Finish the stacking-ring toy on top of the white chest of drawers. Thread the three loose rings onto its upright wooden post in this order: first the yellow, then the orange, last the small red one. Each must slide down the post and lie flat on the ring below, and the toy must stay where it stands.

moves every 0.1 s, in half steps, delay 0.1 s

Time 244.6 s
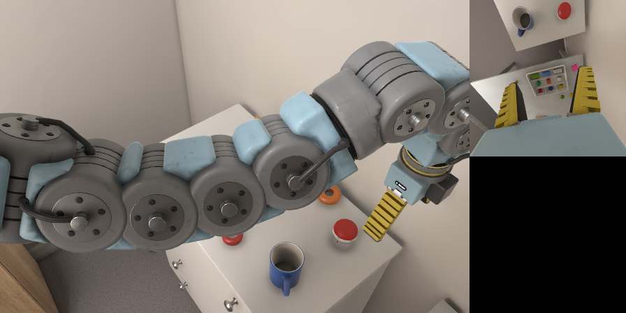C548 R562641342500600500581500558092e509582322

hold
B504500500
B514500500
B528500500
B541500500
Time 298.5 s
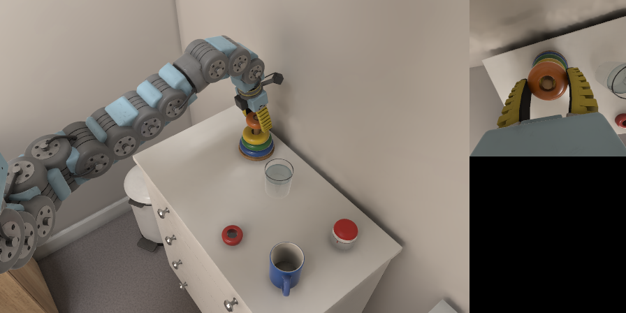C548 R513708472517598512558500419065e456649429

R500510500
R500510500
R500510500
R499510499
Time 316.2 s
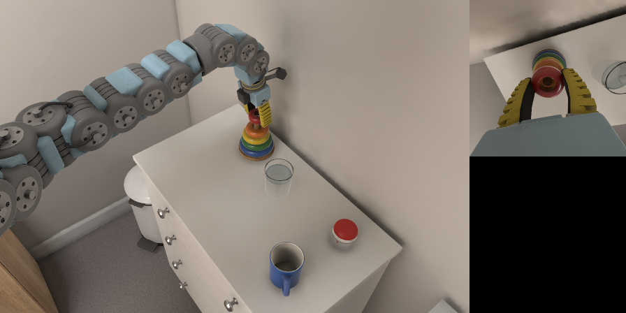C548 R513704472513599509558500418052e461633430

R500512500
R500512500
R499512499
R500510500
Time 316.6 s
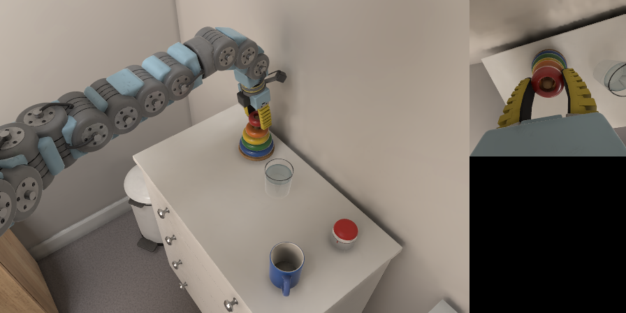C548 R513707472513599509558500418052e461634430

R500510500
R500510500
R499512499
R499512499
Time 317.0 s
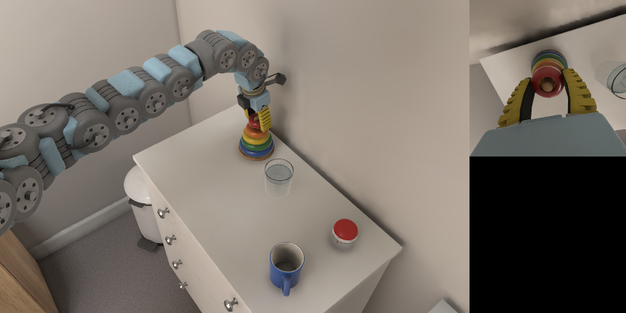C548 R513709472513599509558500418052e461636430

R500512500
R501510499
R501506499
R500500500
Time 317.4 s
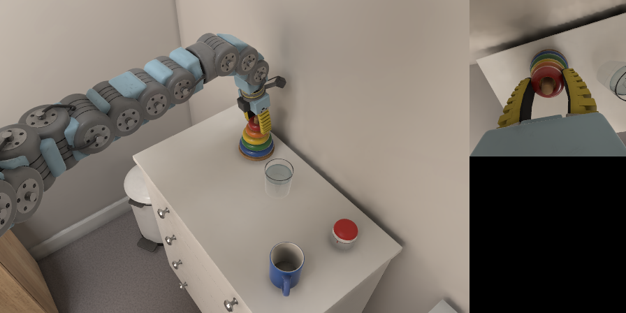C548 R513711472513599509558500418052e462637430

hold
hold
hold
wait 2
R499500501500500500540
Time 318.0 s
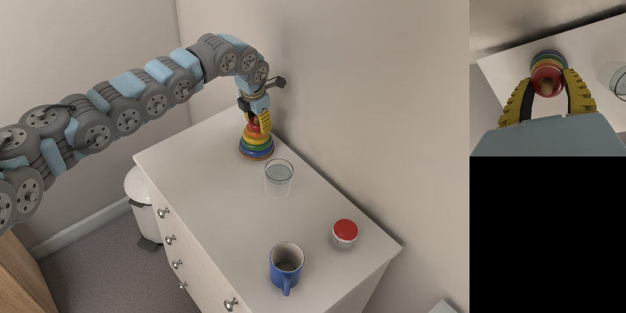C548 R513711472513599509558500418052e462637430

hold
hold
hold
hold
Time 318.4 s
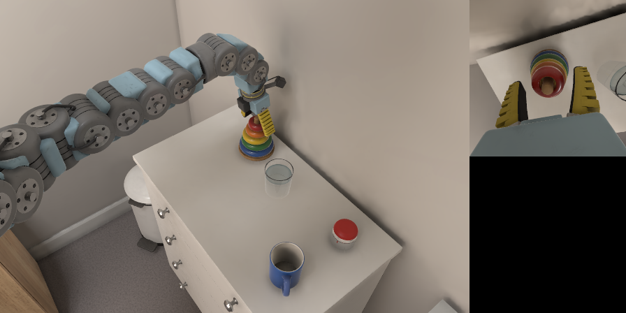C548 R513711472513599509558500418091e462637430

hold
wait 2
R500496500
R501488499
R501476499
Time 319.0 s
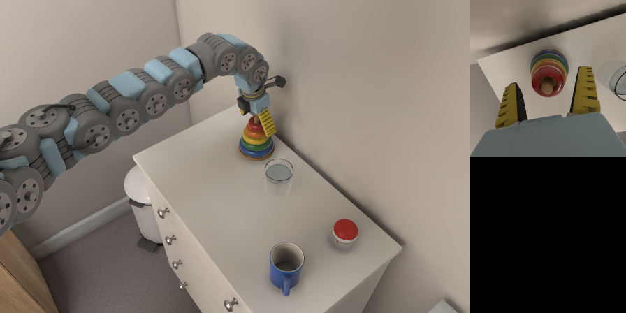C548 R513710472513599509558500418092e462636430

R501462499
R501450501
R500436503
R501426499500498500500
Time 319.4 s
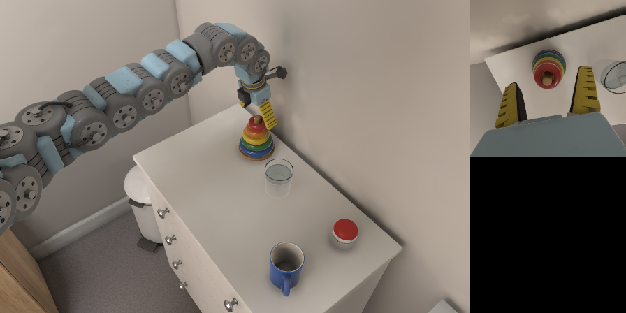C548 R513699472513599510558500418092e461631430

R505428487
R512438475
R517450457
R524462444
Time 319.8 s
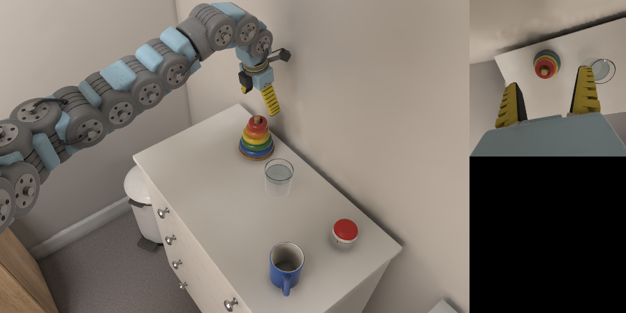C548 R515686468513599510558501419092e460625428

R526472437
R528472437
R530470438
R528472437
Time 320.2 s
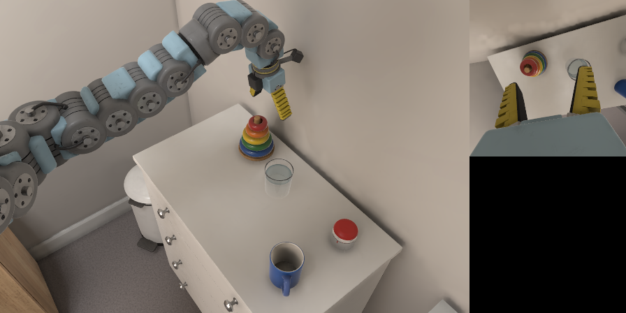C548 R522678452513599510558500419092e464623418

R525474443
R522474445497500500500
R518478452
R516484462
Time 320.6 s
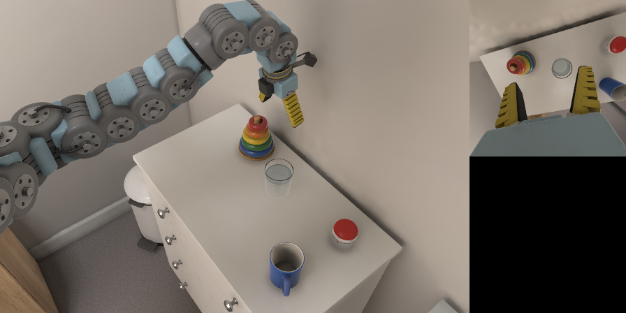C548 R526672440513599509559500419092e467622412

R513488471
R509492480
Re490452510
R501500499
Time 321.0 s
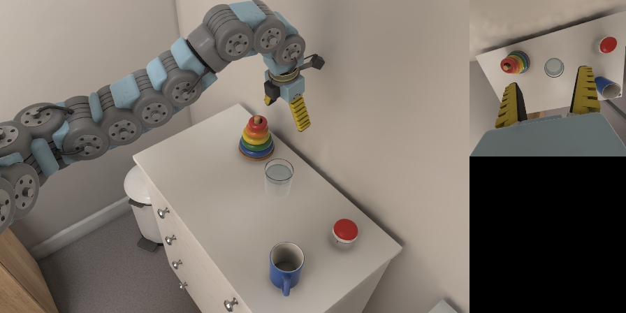C548 R528670436513599509559500419092e469621409

hold
hold
hold
hold
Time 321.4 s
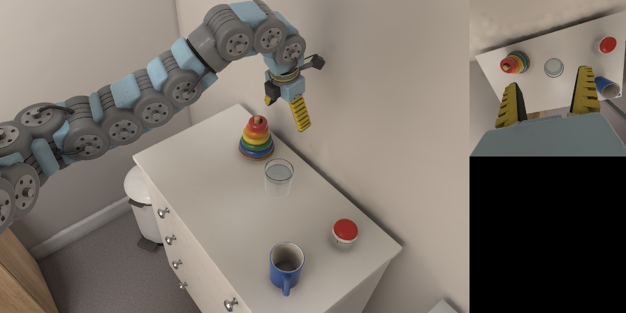C548 R528670436513599509559499419092e469621409

hold
hold
hold
hold
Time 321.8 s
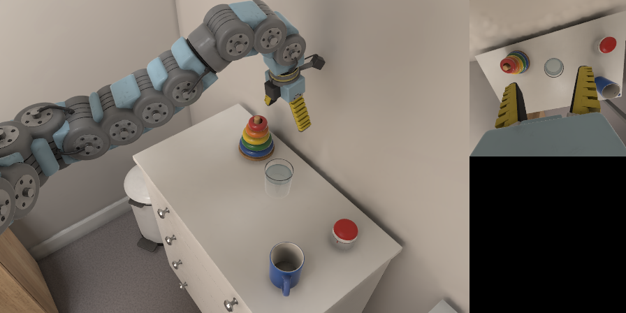C548 R528670436513599509559499419092e469621409

done
